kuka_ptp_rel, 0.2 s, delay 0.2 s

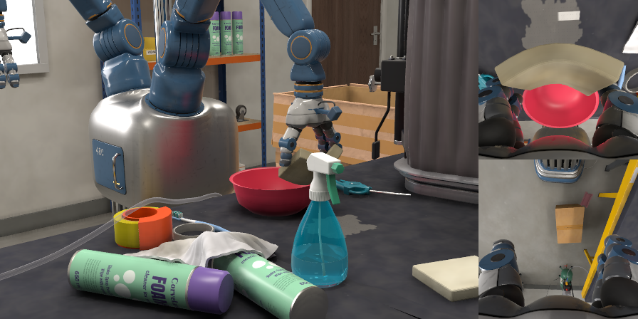R joints -24 34 6 96 -23 62 -47, 447 8 302, 0 0 -100, 0 100 0, 115, tips 0 -72 116, 15 70 117, -15 70 117. L joints 70 19 -28 111 20 34 71, 6 597 148, 0 0 -100, 100 1 0, 108, tips 0 65 117, 15 -67 118, -15 -64 118. Torso joints 179. Camera 909 1520 429, -60 -77 -22, -79 62 -2

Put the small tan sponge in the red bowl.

R: PTP_REL {A1 -0.02, A2 0.04, A3 0.00, A4 -0.05, A5 0.00, A6 0.02, A7 0.02}
L: PTP_REL {A1 -1.12, A2 -3.72, A3 -0.65, A4 8.25, A5 -0.82, A6 -5.11, A7 -0.32}
L: GRIP(104.3)
